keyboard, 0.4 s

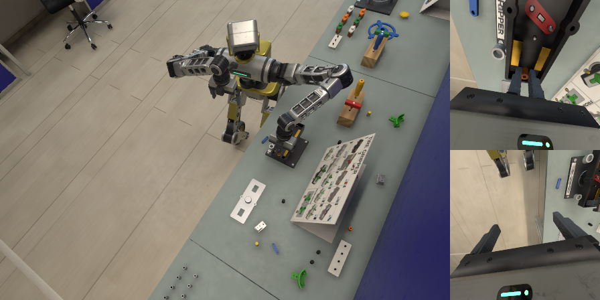R -130 1012 798, 0 100 0, 91 0 -41, 110. L 97 1218 613, -12 97 -19, 84 0 -54, 15. Base. Camera 1316, -12 88 47, 99 13 0

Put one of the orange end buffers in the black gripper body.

L> z15
